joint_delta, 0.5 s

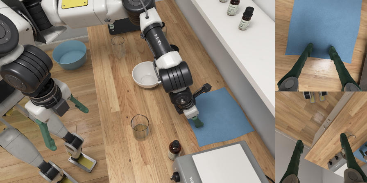R joints 157 1 -97 102 -75 37 -167, 433 17 274, 0 0 -100, 0 100 0, 124. L joints 126 28 -119 75 -70 -9 6, 717 381 20, 26 29 -92, 74 -67 0, 55. Torso joints 455. Camera 792 -105 828, -36 48 -80, 85 53 -6

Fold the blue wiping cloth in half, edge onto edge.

R500500500499500500499500 L497499500504500495505480
